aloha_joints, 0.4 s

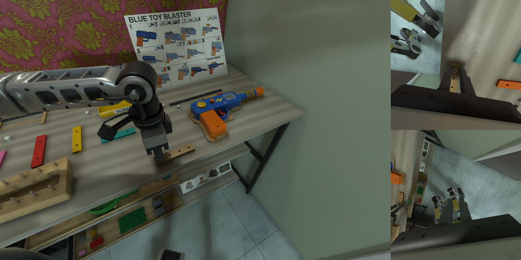R joints -6 132 34 112 -43 93 -126, 322 -269 287, 0 0 -100, -26 -97 0, 15. L joints 81 51 -84 125 -95 93 19, 352 170 36, 0 0 -100, 82 57 0, 19. Torso joints 309. Base. Head 12 45. Camera 119 17 385, 69 15 -71, 21 -98 0
[1.408, 0.886, -1.458, 2.178, -1.666, 1.618, 0.325, 0.18, -0.112, 2.295, 0.595, 1.953, -0.748, 1.627, -2.203, 0.14, 0.309, 0.000, 0.000, 0.000, 0.211, 0.785]

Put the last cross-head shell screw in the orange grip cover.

[1.400, 0.886, -1.462, 2.178, -1.676, 1.612, 0.323, 0.18, -0.112, 2.296, 0.595, 1.953, -0.748, 1.627, -2.203, 0.14, 0.309, 0.000, 0.000, 0.000, 0.211, 0.785]
